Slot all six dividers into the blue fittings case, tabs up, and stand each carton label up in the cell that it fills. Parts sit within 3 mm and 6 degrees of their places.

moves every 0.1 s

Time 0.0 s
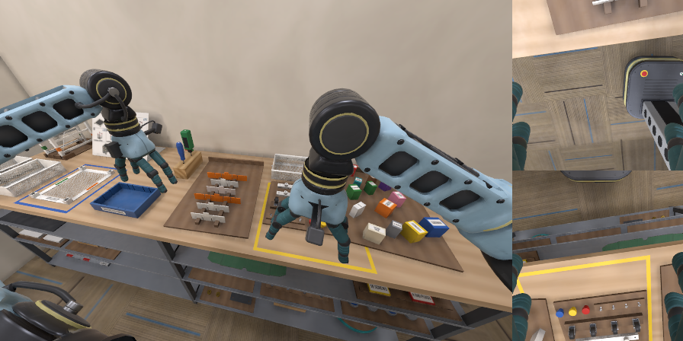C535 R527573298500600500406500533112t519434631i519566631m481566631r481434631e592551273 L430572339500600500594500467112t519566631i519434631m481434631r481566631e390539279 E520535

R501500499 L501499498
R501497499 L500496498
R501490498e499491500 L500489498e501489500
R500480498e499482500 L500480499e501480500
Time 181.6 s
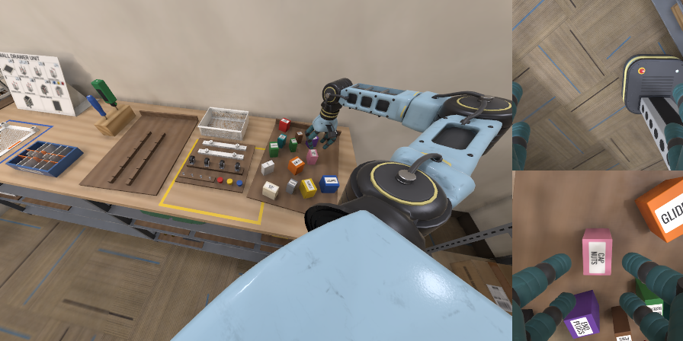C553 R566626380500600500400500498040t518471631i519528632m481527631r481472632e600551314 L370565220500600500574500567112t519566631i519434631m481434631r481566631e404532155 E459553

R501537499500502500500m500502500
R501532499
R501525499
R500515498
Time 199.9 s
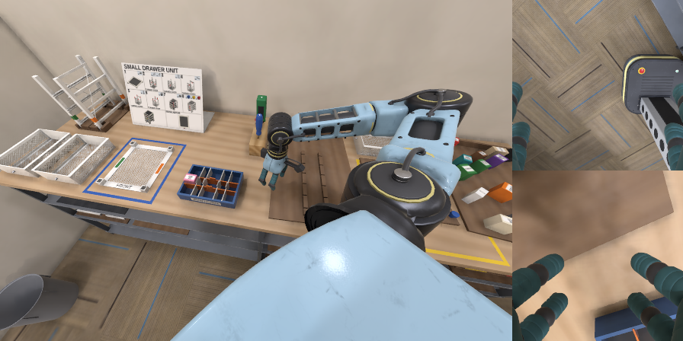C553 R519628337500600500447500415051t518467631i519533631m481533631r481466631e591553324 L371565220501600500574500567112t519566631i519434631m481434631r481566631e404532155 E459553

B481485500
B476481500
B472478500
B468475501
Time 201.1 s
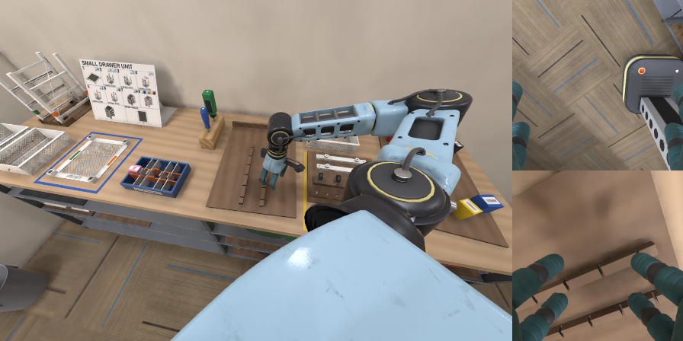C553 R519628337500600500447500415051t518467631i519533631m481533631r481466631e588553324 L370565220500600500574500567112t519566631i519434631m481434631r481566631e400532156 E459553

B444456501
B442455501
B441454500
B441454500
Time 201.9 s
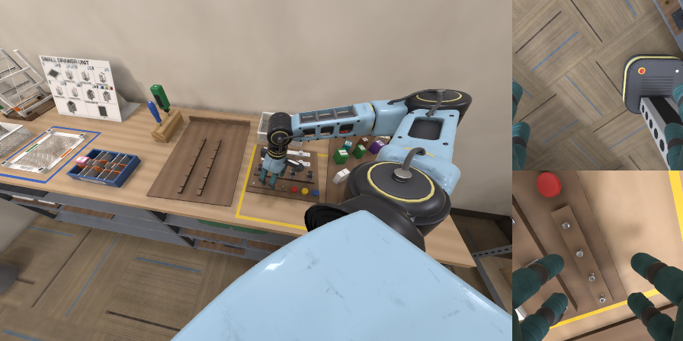C553 R519628337500600500447500415051t518467631i519533631m481533631r481466631e591553324 L370565220500600500574500567112t519566631i519434631m481434631r481566631e404532155 E459553

B445457500
B447458501
B449460501
B451462500
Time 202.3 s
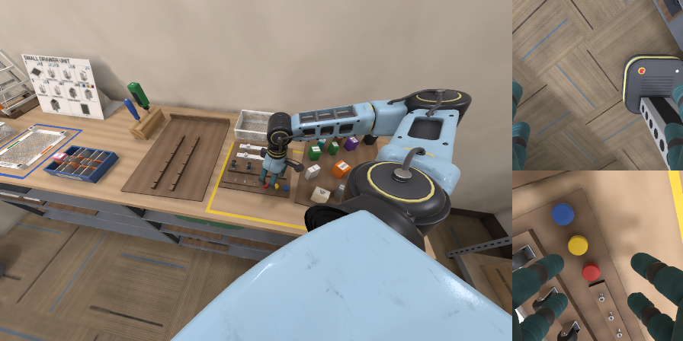C553 R518628337500600500447500415051t518467631i519533631m481533631r481466631e588553325 L370565220500600500574500567112t519566631i519434631m481434631r481566631e400532156 E459553

B454464500
B457466500
B460469500
B463472500
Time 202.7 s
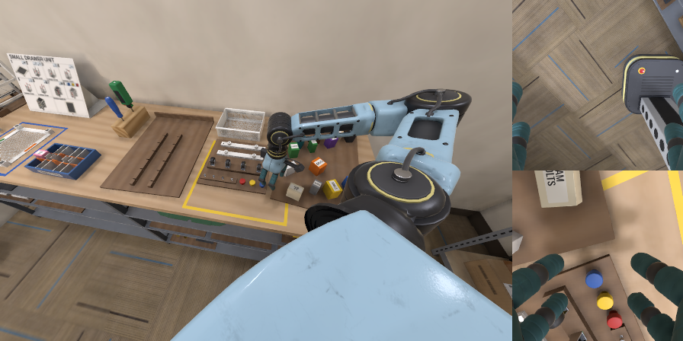C553 R518628338500600500447500415051t518467631i519533631m481533631r481466631e591553324 L370565220500600500574500567112t519566631i519434631m481434631r481566631e403532155 E459553

B467475501
B472478501
B476481500
B480484500
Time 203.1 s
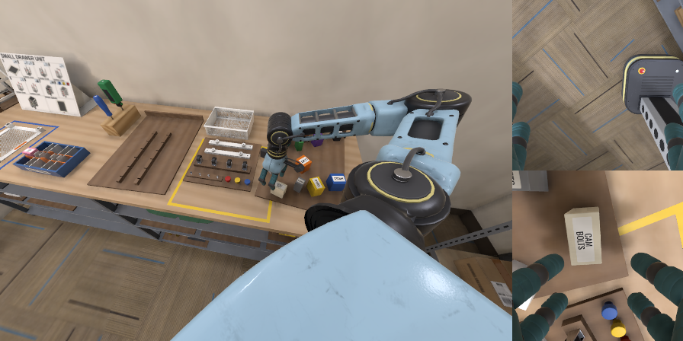C553 R518628338500600500447500415051t518467631i519533631m481533631r481466631e589553324 L370565220500600500574500567112t519566631i519434631m481434631r481566631e402532156 E458553

B484488500
B489491500
B494495500
hold
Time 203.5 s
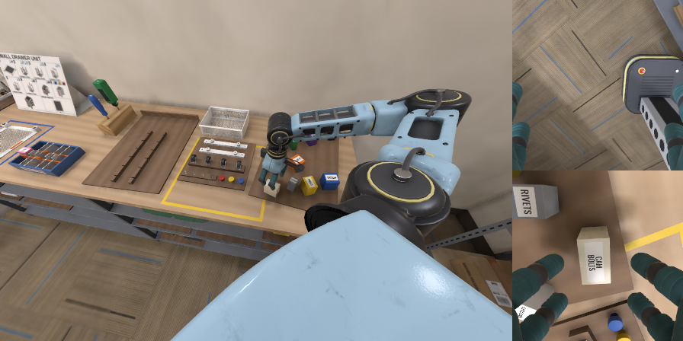C553 R518628338500600500447500415051t518467631i519533631m481533631r481466631e590553324 L370565220500600500574500567112t519566631i519434631m481434631r481566631e403532156 E458553

hold
hold
hold
hold
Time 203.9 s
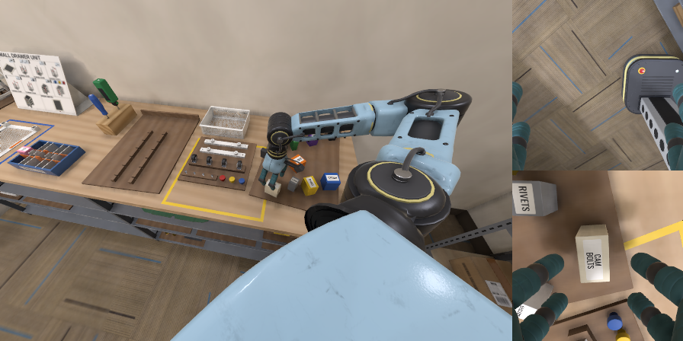C553 R519628337500600500447500415051t518467631i519533631m481533631r481466631e592553324 L370565220500600500574500567112t519566631i519434631m481434631r481566631e404532155 E459553

hold
hold
hold
R501512501500497500500t500501500i500499500m500499500r500501500
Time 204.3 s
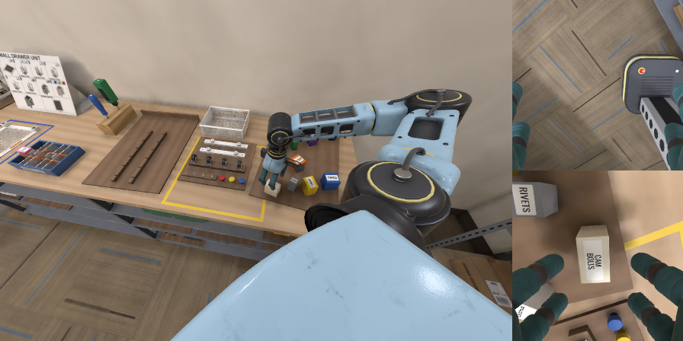C553 R519628337500600500447500415051t518467631i519533631m481533631r481466631e591553324 L370565220500600500574500567112t519566631i519434631m481434631r481566631e404532155 E459553

R503524502501495500500t500505499i500492499m500492499r500508499
R503532501501495500500t500504500i500496500m500496500r500504500
R502531501t500506499i500491499m500491499r500509498
R501521500t500500501i500499500m500500501r500501500
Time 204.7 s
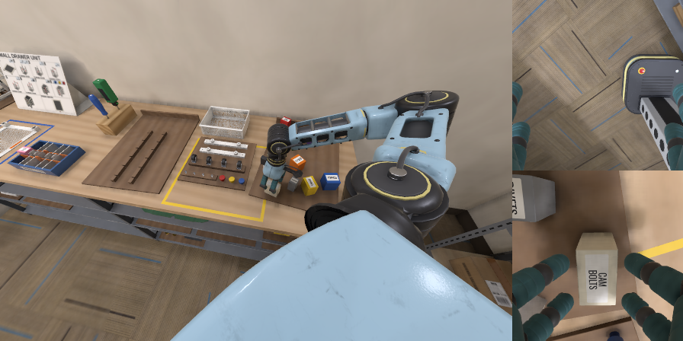C553 R519638338500600500452500412039t518472630i519527631m481527630r481473631e589555326 L370565220500600500574500567112t519566631i519434631m481434631r481566631e404532155 E459553

Ri500501500r500499500
Rm500503501
Rm500502500
R501500499
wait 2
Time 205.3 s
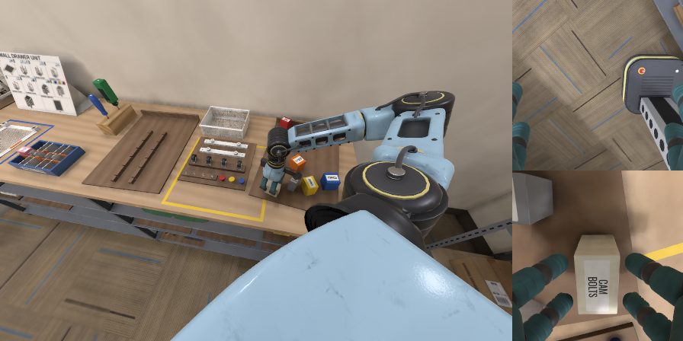C553 R519640338500600500452500412043t518470631i519529631m481529631r481471631e589556326 L370565220500600500574500567112t519566631i519434631m481434631r481566631e404532155 E459553

Rt500506499i500496500m500495500r500505500
hold
Rt500505500i500496500m500495500
Rt500504500i500496500m500495500r500505500
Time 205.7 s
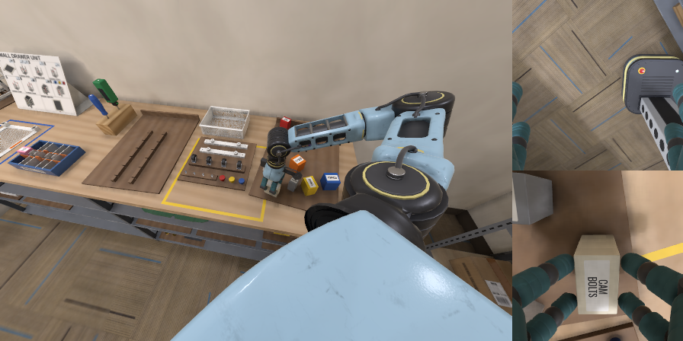C553 R519640338500600500452500412033t518476631i519525631m481524631r481476631e589556326 L370565220500600500574500567112t519566631i519434631m481434631r481566631e404532155 E459553

Rt500504500i500496500m500495500r500505500
Rt500505500i500496500m500495500
Rt500501500i500499500m500499500r500501500
Rt500506498i500490498m500489497r500510497
R501497499t500512496i500481494m500480493r500519493
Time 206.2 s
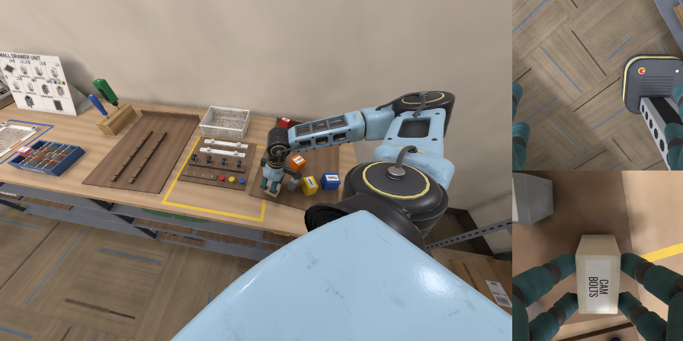C553 R519640338500600500452500412029t518478631i519523631m481523631r481478631e589556326 L370565220500600500574500567112t519566631i519434631m481434631r481566631e404532155 E459553

R501486499t500516494i500475490m500474489r500525490
R498472500500499500500
R487455501500498500500
R472444503500495500500i500477491m500476490
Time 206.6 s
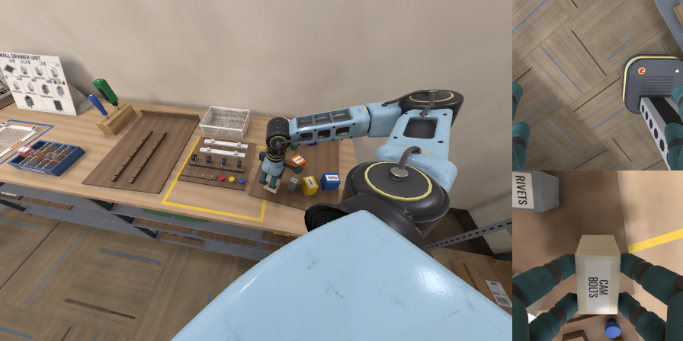C553 R517629338500600501453500412027t518479630i519522631m481522631r481478631e590554325 L370565220500600500574500567112t519566631i519434631m481434631r481566631e404532155 E459553

R452450505500492500500
R434463508500489500500
R422480509500487500500e426503540
R416490509500487500500e419504534
